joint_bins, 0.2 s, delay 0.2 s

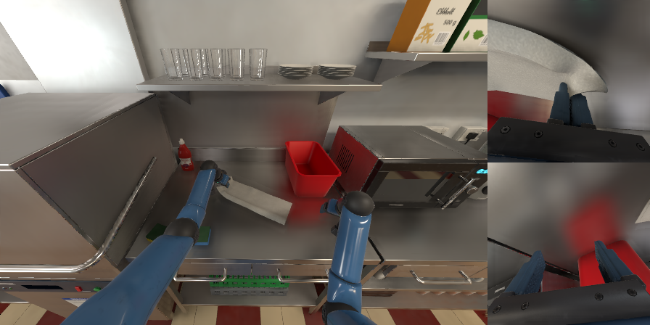R joints 18 21 121 0 -110 7, 559 -374 91, 49 -16 -86, 40 91 6, 79. L joints -4 54 45 14 -72 -24, 809 108 20, 43 -26 -86, 47 88 -3, 7. Torso joints 620. Camera 118 1 664, 82 1 -58, 1 -100 0

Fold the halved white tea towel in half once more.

128 128 128 128 128 128 213 125 126 145 126 114 134 15 128
